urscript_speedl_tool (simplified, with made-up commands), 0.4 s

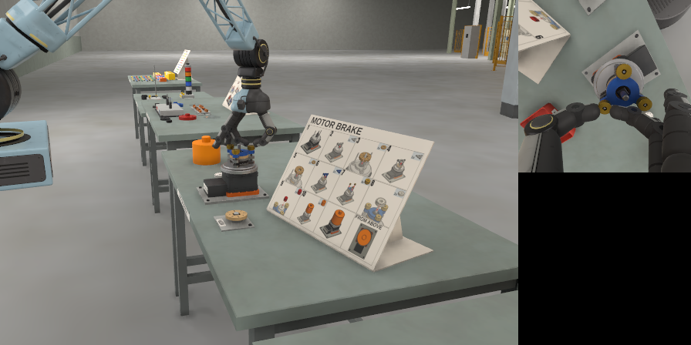R -24 318 1389, 0 100 0, -93 0 36, 14, tips 0 -19 159, 30 106 171, 0 18 161, -30 95 175. Base. Camera 472, 0 28 96, 100 0 0

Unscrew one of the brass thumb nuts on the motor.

speedl(in_tool([0.000, 0.000, 0.002, 0.02, 0.00, -0.01]), a=5)
rq_move(236)
set_thumb([0.000, -0.051, 0.032])
set_index([0.000, 0.000, 0.000])
set_middle([0.000, 0.082, 0.058])
set_ring([0.000, 0.000, 0.000])
set_base([0.000, 0.000, 0.000])
